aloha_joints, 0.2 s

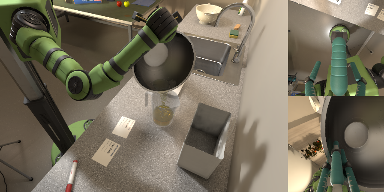R joints 55 56 -12 82 109 -91 35, 540 -310 381, 39 78 -49, -4 -52 -85, 24. L joints 123 3 -75 83 -57 109 -90, 346 -57 450, 0 0 -100, 0 -100 0, 102. Torso joints 855. Camera 274 -881 673, 22 67 -71, 95 -31 0
[2.150, 0.056, -1.303, 1.443, -1.003, 1.894, -1.577, 1.00, 0.955, 0.985, -0.212, 1.423, 1.894, -1.591, 0.610, 0.24, 0.855]

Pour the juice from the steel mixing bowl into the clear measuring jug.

[2.151, 0.058, -1.302, 1.446, -1.002, 1.894, -1.574, 1.00, 0.944, 0.991, -0.182, 1.376, 1.931, -1.602, 0.582, 0.00, 0.855]
